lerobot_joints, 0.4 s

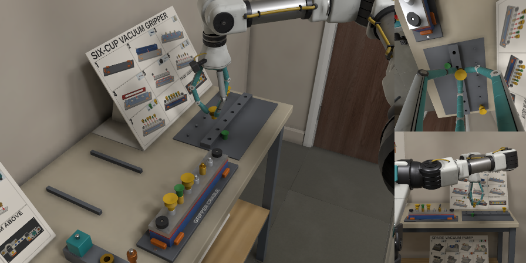R joints 123 71 -116 111 97 -86 78, 544 -429 77, 0 0 -100, 76 -65 0, 24, tips 0 -16 199, 16 10 199, -17 10 199. Torso joints 255. Base. Camera 149 382 659, 39 -71 -59, -88 -47 -2
{"j1.pos": 123.4, "j2.pos": 71.5, "j3.pos": -116.3, "j4.pos": 110.7, "j5.pos": 96.6, "j6.pos": -86.1, "j7.pos": 78.0, "grip.pos": 13, "thumb_x.pos": 0.0, "thumb_y.pos": -16.5, "thumb_z.pos": 198.8, "index_x.pos": 15.9, "index_y.pos": 9.5, "index_z.pos": 198.6, "middle_x.pos": -16.9, "middle_y.pos": 9.8, "middle_z.pos": 198.8, "t1.pos": 255.1, "forward.pos": 0.0, "left.pos": 0.0, "turn_left.pos": 0.0}

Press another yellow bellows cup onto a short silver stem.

{"j1.pos": 126.9, "j2.pos": 67.2, "j3.pos": -115.0, "j4.pos": 123.2, "j5.pos": 100.7, "j6.pos": -86.1, "j7.pos": 90.2, "grip.pos": 5, "thumb_x.pos": 0.0, "thumb_y.pos": -8.0, "thumb_z.pos": 196.7, "index_x.pos": 3.1, "index_y.pos": 2.6, "index_z.pos": 193.8, "middle_x.pos": -4.0, "middle_y.pos": 2.1, "middle_z.pos": 193.9, "t1.pos": 251.8, "forward.pos": 0.0, "left.pos": -0.1, "turn_left.pos": 0.0}
